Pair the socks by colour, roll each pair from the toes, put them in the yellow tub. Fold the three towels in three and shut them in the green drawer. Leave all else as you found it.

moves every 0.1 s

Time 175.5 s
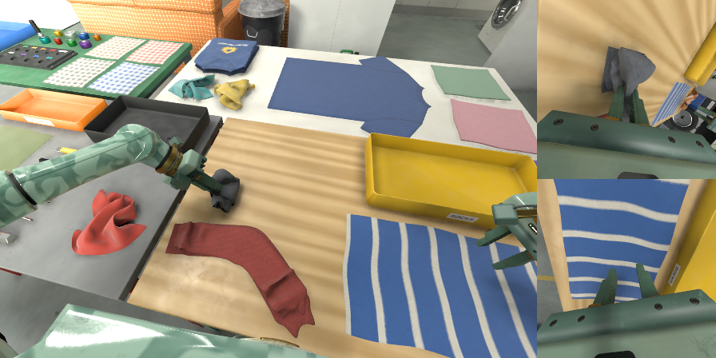C552 R606609289500600500486500599033e638543225 L467629341566575497575434496010e387572288 E510552

L495509500500499494500
L497506500500499496500
L499504500
hold
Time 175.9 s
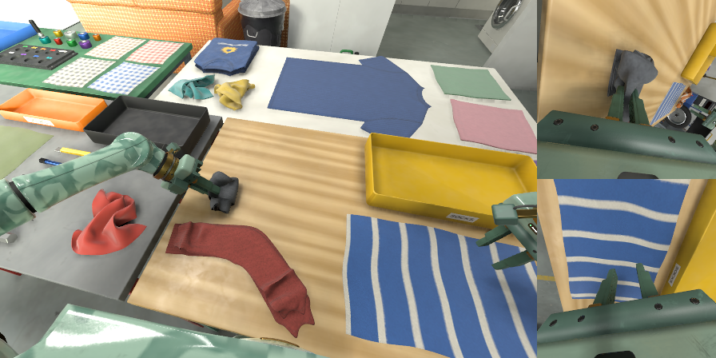C552 R606609289500600500486500599033e638543225 L466631341570571498571430497010e386574285 E510552

L500500499500500499500
L500499499
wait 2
L500500500
hold
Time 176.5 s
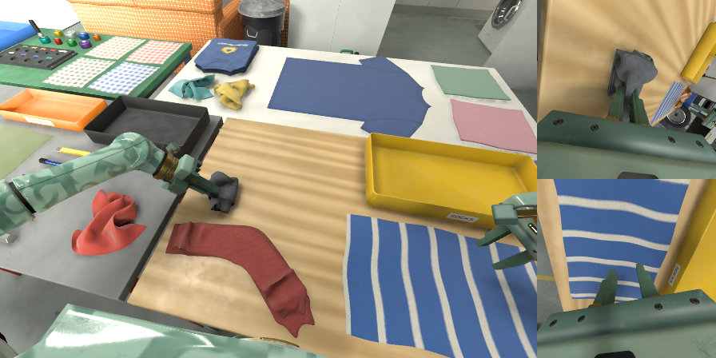C552 R606609289500600500486500599033e638543225 L466631341570571498571430497010e386574285 E510552

hold
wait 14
L503497500500500500520
L506494499
L505495499
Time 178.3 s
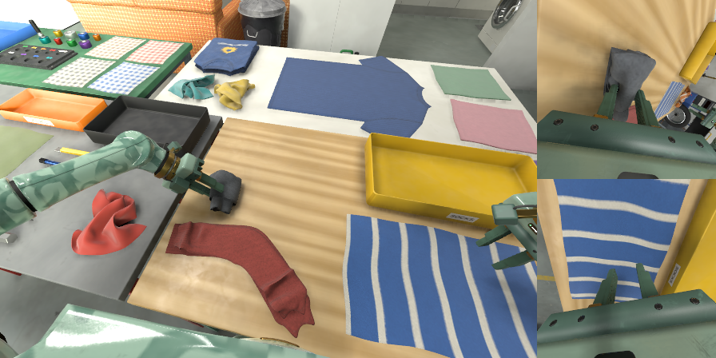C552 R606609289500600500486500599033e638543225 L467630341570571498571430497030e386574286 E510552

hold
hold
hold
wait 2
L493497500
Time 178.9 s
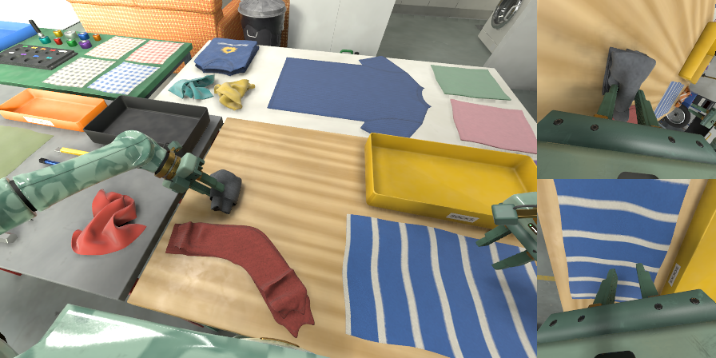C552 R606609289500600500486500599033e638543225 L467629341570571498571430497030e386574286 E510552

L486494500
L484492500
L485491500
L489489500
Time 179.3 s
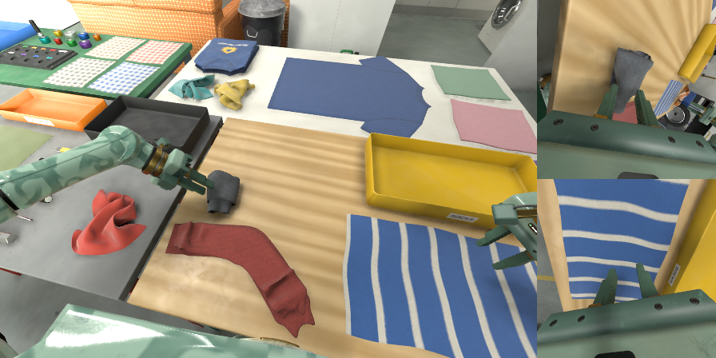C552 R606609289500600500486500599033e638543225 L460626341570571498571430497030e383571284 E510552

L494488500500500502500
L499486500500500507500
L501485500500500513500
L502486500500500516500
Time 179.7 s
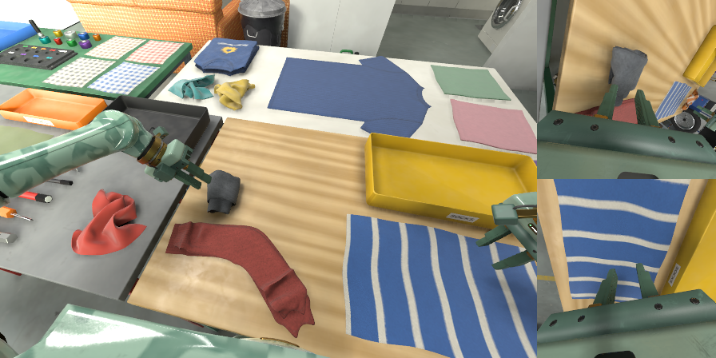C552 R606609289500600500486500599033e638543225 L460620342560580498580440497030e382566286 E510552

L503487499500500517500
L504489499501502516500
L504491500501503514500
L505492499501504514500
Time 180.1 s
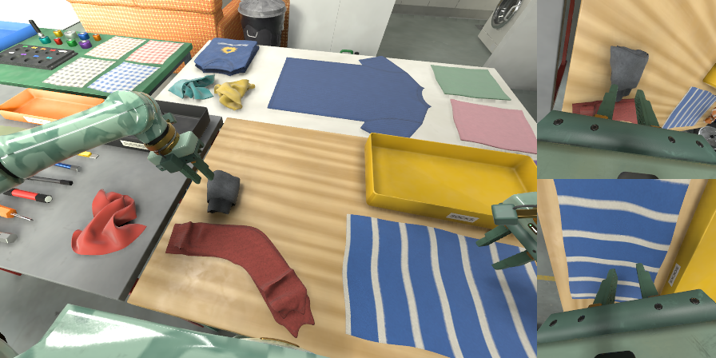C552 R606609289500600500486500599033e638543225 L462615341539592498592461494030e386563292 E510552

L506492499502505514500
L507493499502505514500
L508493499501505514500
L508493499501505513500
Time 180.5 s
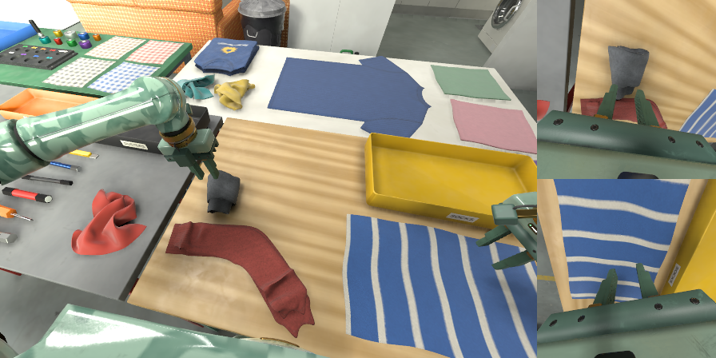C552 R606609289500600500486500599033e638543225 L465612341519598499597481485030e393560300 E510552

L507493499501504512500
L506495499501503511500
L506496500501503509500
L505497500501503507500
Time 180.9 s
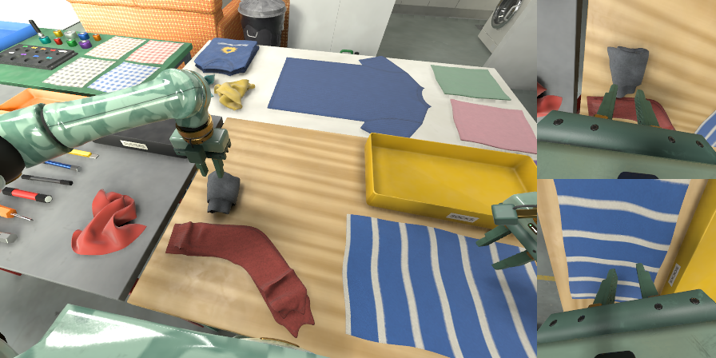C552 R606609289500600500486500599033e638543225 L468610341503600500598497480030e400557307 E510552

L504498499501502505500
L502499499500501503500
hold
hold
L500499499
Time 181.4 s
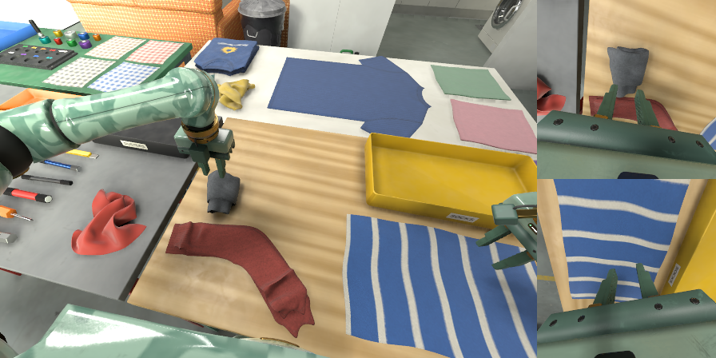C552 R606609289500600500486500599033e638543225 L468610341500600500598501479030e403556309 E510552

B499500500
B490500500
B476501500
L499498496 B463501500
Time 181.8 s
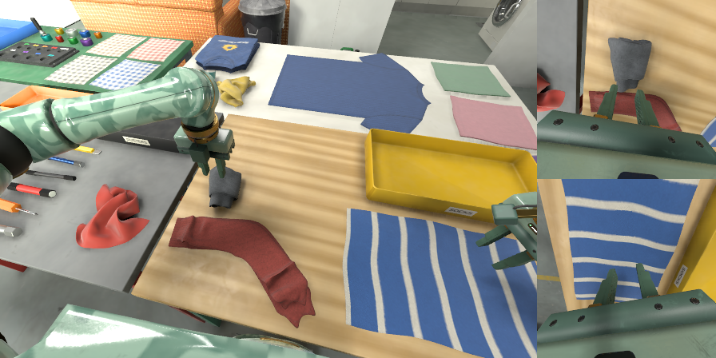C553 R606609289500600500486500599033e638543226 L468610340499600500598501479030e403556310 E510552

B457501500
B460501500
B471501500
B486500500
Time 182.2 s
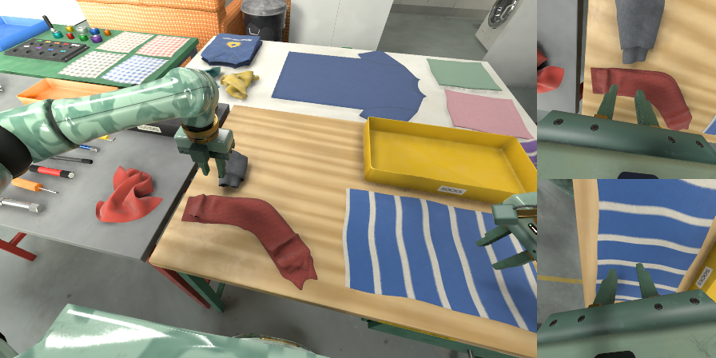C552 R606609289500600500486500599033e638543227 L468610341500600501598500479030e403556311 E510552

hold
hold
hold
hold
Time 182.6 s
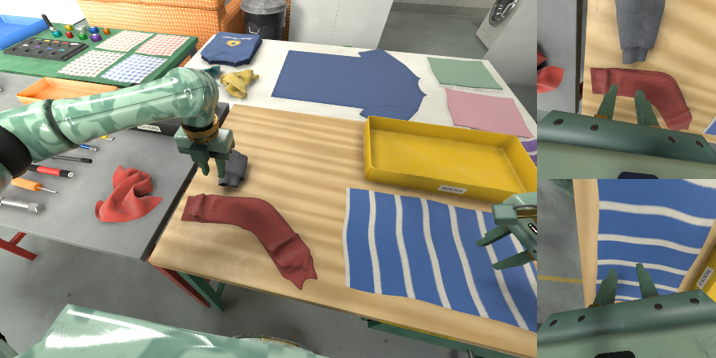C552 R606609289500600500486500599033e638543225 L468610341500600500598500479030e403556309 E510552

hold
hold
L508501493500503500495
L515501486500506501500
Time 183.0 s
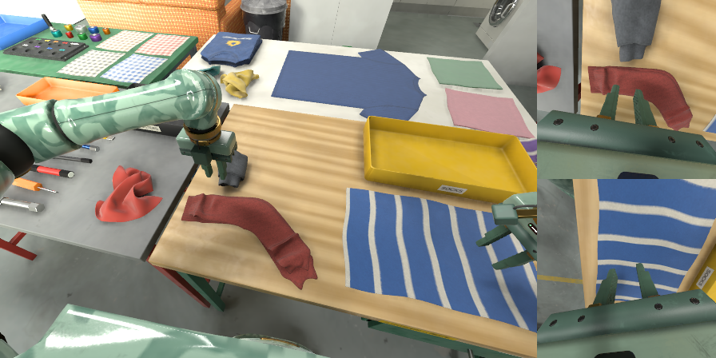C552 R606609289500600500486500599033e638543225 L471610339499600500597501476025e404556309 E510552

L520502481501508501500
L524503478501509501500
L526505476500510501500
L529506474500511501500
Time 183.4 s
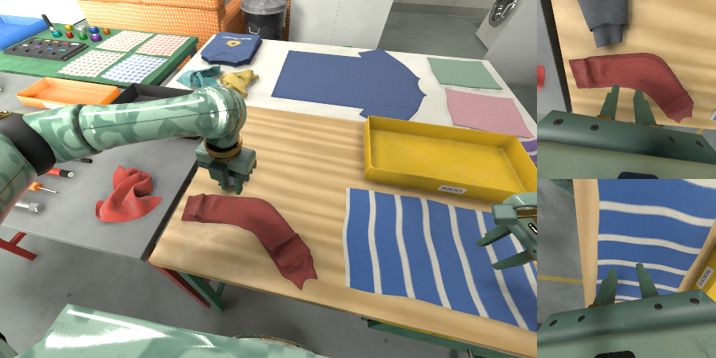C552 R606609289500600500486500599033e638543225 L481612329498600502593503462025e410558312 E510552

L530507472500512502500
L531508471501513502500
L530508472501512501500e529511505
L529509472500512501500
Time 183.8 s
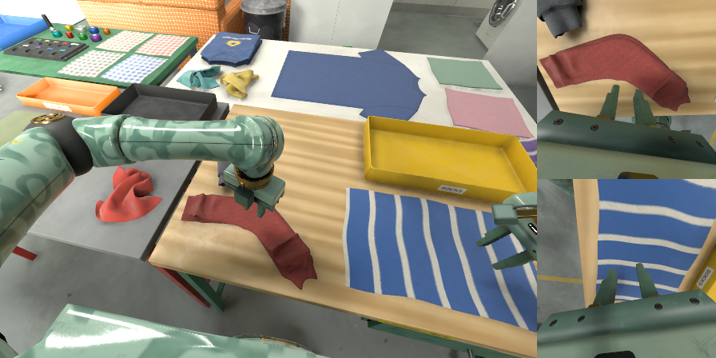C552 R606609289500600500486500599033e638543225 L495616316495600503584506445025e423561315 E510552

L528509473500512501500
L527510474501512501500
L528514473501514501500
L529518471500515500500e533519494
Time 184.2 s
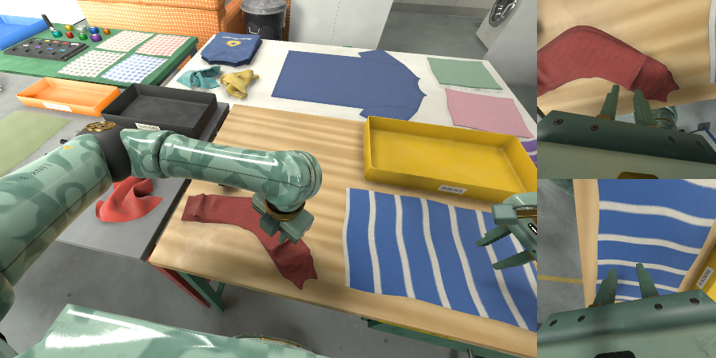C552 R606609289500600500486500599033e638543225 L507622304494600505570508430025e437565316 E510552

L528521472500514500500e531522490
L525521474501512500500e529521489
L517518482501509500500
L510516489500506500500
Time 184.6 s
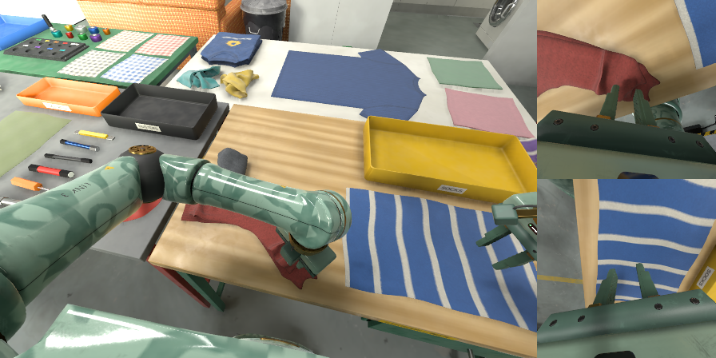C552 R606609289500600500486500599033e637543225 L516630295494600507558509419025e449574312 E510552

L504513496
L500510499
L499509500
L499509500
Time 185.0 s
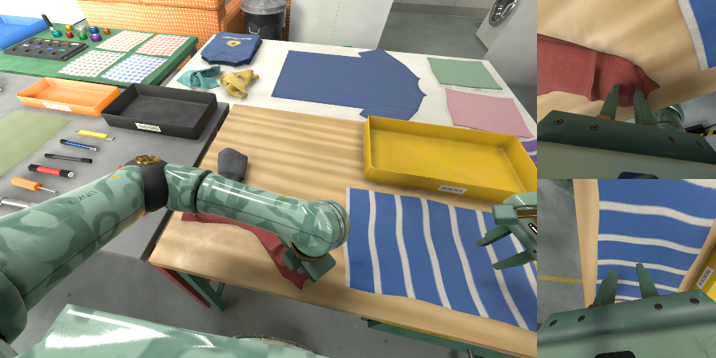C552 R606609289500600500486500599033e638543225 L517635294495600507557509418025e450578310 E510552

L500507500
L500505501
L499504500
L499503500
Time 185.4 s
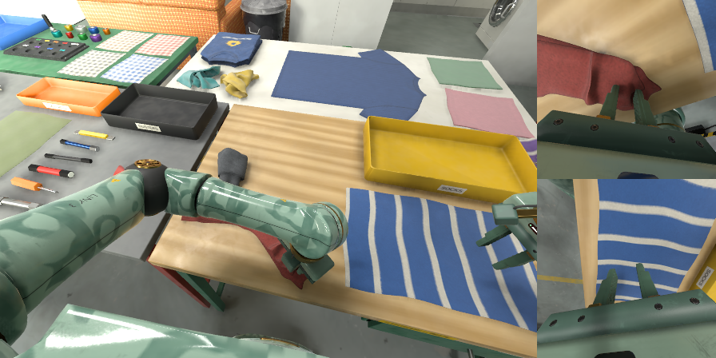C552 R606609289500600500486500599033e638543225 L517637294495600507557509418025e449579309 E510552

hold
hold
L498502502500500500490
L497502504
L497501503500500500497
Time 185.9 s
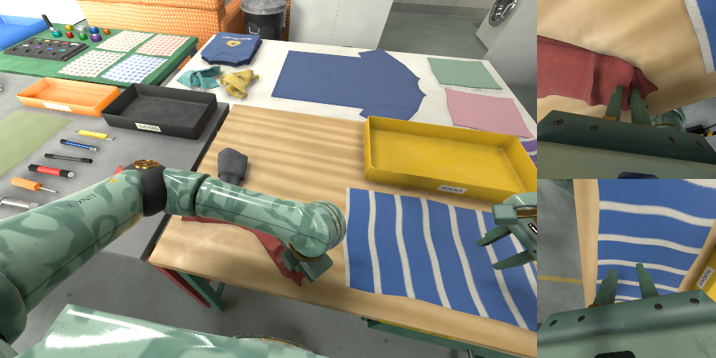C552 R606609289500600500486500599033e638543225 L517637295496600507557508418016e449579309 E510552

hold
hold
hold
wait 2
L498501502500500501494
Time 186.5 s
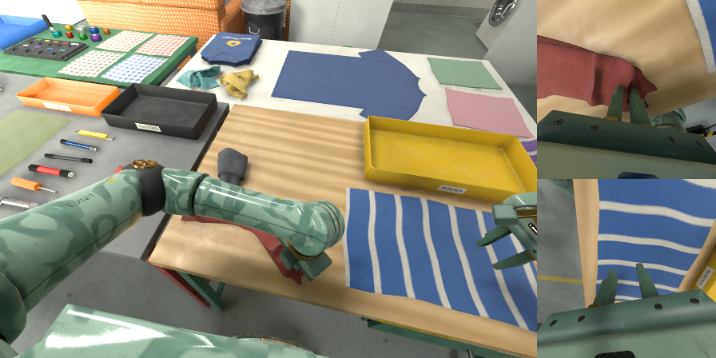C552 R606609289500600500486500599033e638543225 L516637295496600507557508418013e448579309 E510552

L497501504500500501494
hold
hold
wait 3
L499498500501500500500
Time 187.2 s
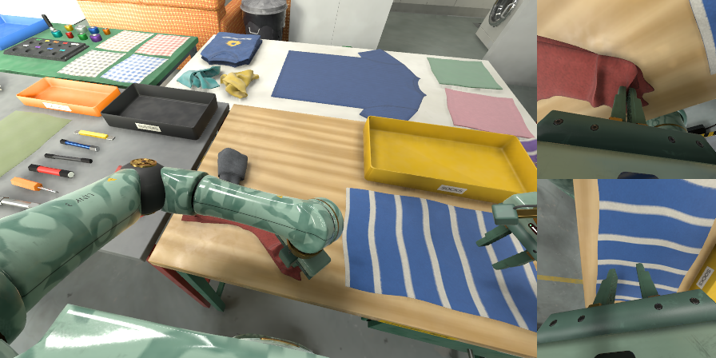C552 R606609289500600500486500599033e638543225 L516637296495600507557508418004e448579309 E510552

L500494499502500501500
L501492498
L502492497501499501500
L502494496502499501500
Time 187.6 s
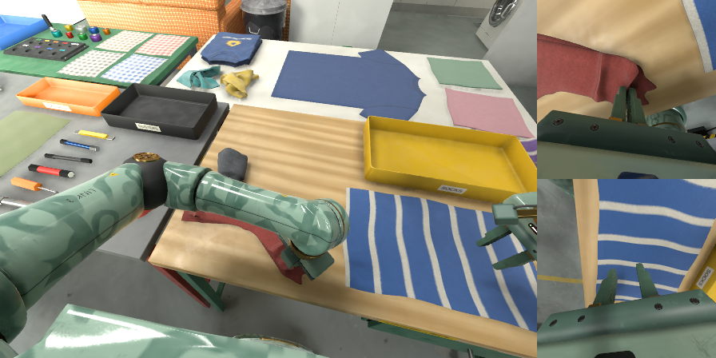C552 R606609289500600500486500599033e638543225 L516634295494599509557511419004e450577310 E510552

L503496495502500501500
L504498494502501502500
L504499493502500502500
L505499492e510502497
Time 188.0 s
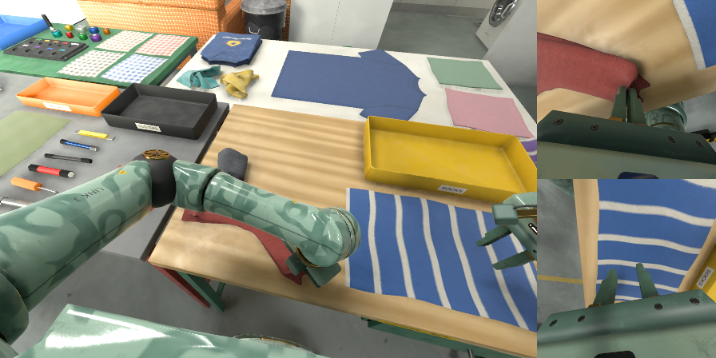C552 R606609289500600500486500599033e638543225 L518633293491599512557515419004e454575310 E510552

L505500492501500501500
L505500493501500501500
L504499495502500501500
hold
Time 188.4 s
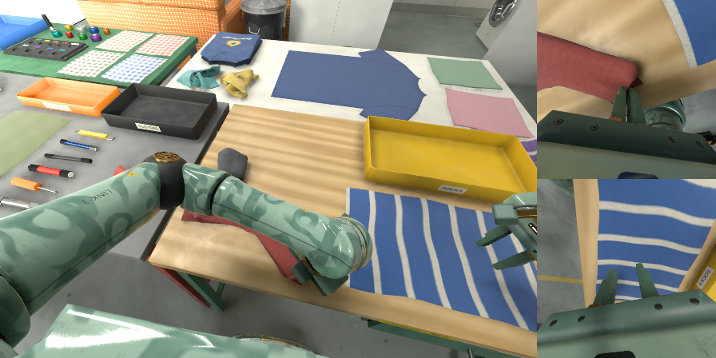C552 R606609289500600500486500599033e637543225 L520633290490598514556518419004e458575309 E510552

hold
hold
hold
L499498500497499498500
L498496501495499496500
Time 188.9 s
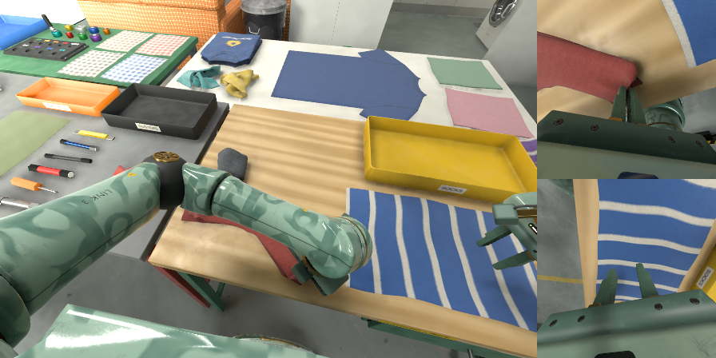C552 R606609289500600500486500599033e637543225 L520633290491599513557515420004e457575309 E510552

L497495502493498495500
L497495503492498494500
L497495503491498492500
L496495503490497492500
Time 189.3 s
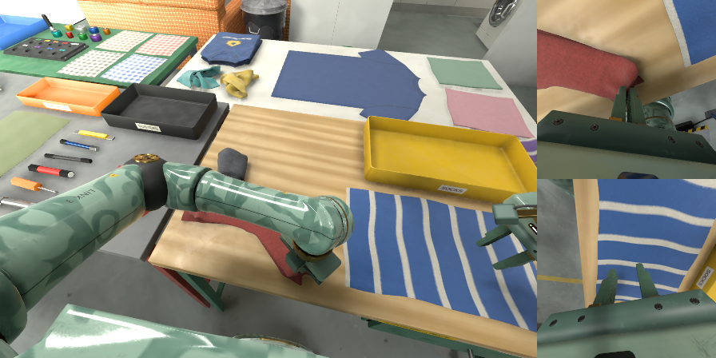C552 R606609289500600500486500599033e637543225 L519631291500600500560500420004e448578310 E510552

L495496504490497492500
L496497504490497492500
L496498504490497492495
L495499504490496491500
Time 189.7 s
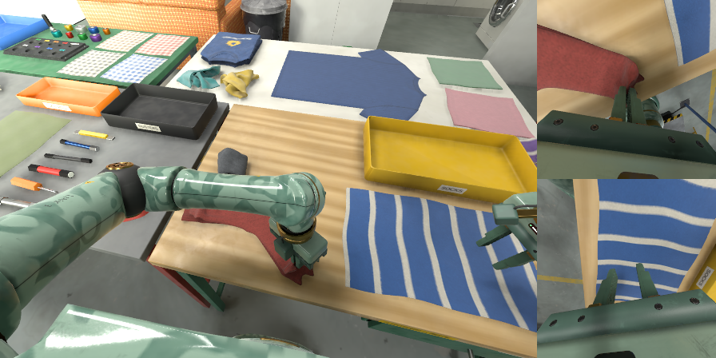C552 R606609289500600500486500599033e638543225 L517630293513598485563480425004e438581308 E510552

L495500505490496491500
L494500506490496491500
L494501506490496490500
L494501505491496490500e479512485
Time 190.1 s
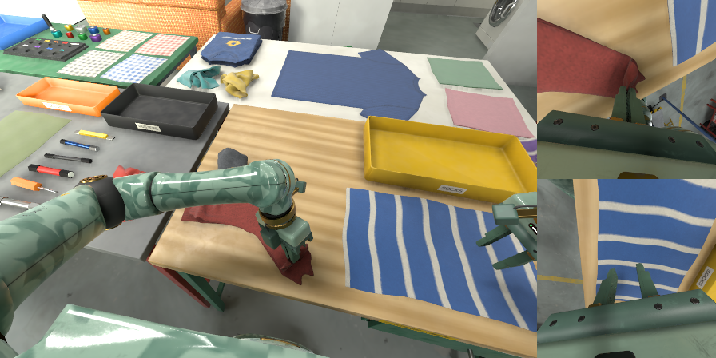C552 R606609289500600500486500599033e638543225 L515630296528592471563460433003e427585304 E510552

L494501505491496491500
L494502505491496492500
L494504505492496492500
L494505505493496491500
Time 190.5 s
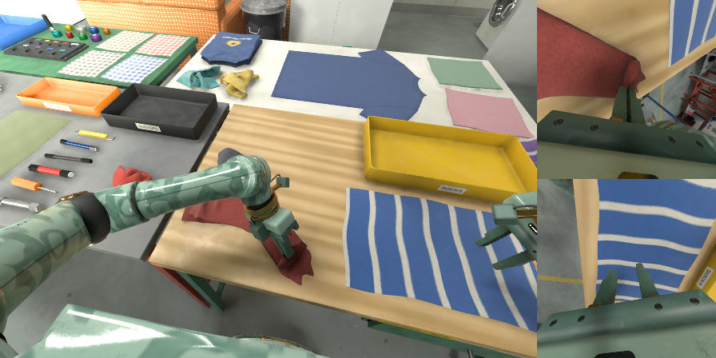C552 R606609289500600500486500599033e638543225 L512631298541583461560444443003e420589298 E510552

L495506504493496492500
L496506504493497493500
L497505503495498494500
L497505503497498496500
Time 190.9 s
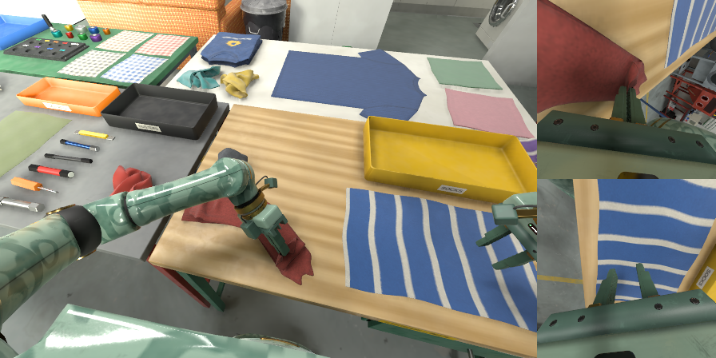C552 R606609289500600500486500599033e638543225 L510633300552573456556432452003e416592294 E510552

L498503501498499498500
hold
hold
hold
hold
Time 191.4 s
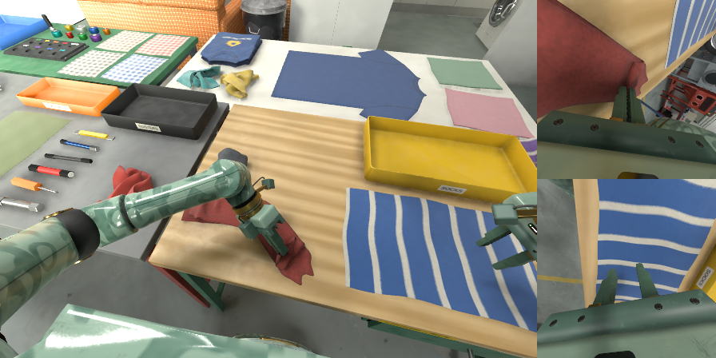C552 R606609289500600500486500599033e638543225 L510634300553572455555430454003e416592293 E510552

L502496498500500500517
L504494496
hold
hold
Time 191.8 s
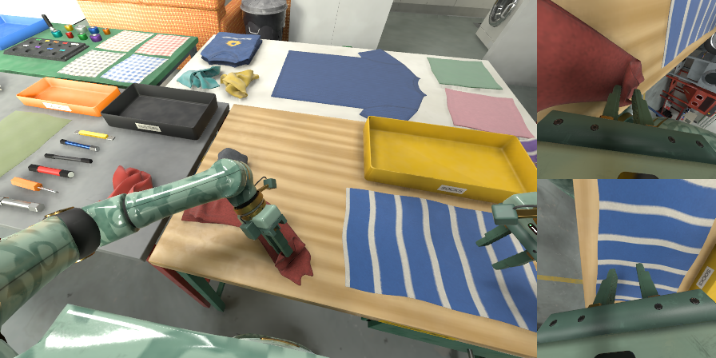C552 R606609289500600500486500599033e638543225 L511633299553572455555430454020e416592293 E510552

hold
hold
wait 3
L495497504
L489494509
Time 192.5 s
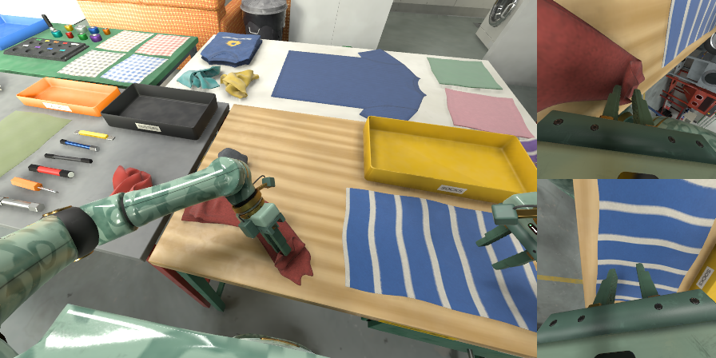C552 R606609289500600500486500599033e638543225 L510632300553572455555430454020e415592293 E510552

L487491511
L488489510
L492488506501500501500
L497487502502500503500
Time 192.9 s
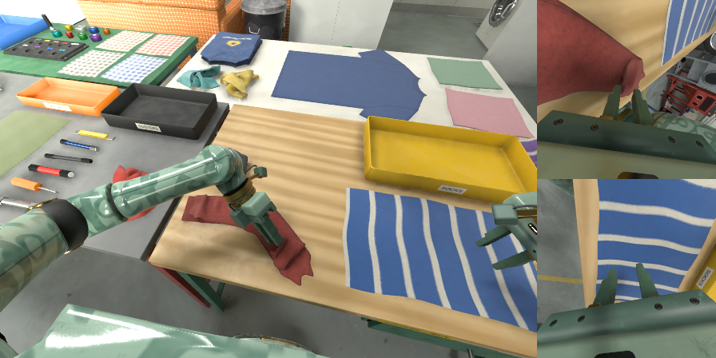C552 R606609289500600500486500599033e638543225 L505628304553572456555431453020e412588295 E510552

L499484500506500507500
L501483499509500511500
L502486498510500513500
L503491497511501514500
